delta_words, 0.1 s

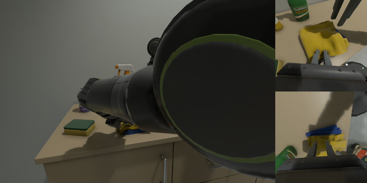R 51 199 527, -12 99 -2, 13 0 -99, 30. L -42 245 441, 30 71 64, 91 1 -42, 14. Camera 286, -1 29 96, 100 4 0

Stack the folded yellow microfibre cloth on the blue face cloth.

R left 5 up 4 away 14 tipaway 0 L down 1 tipaway 0
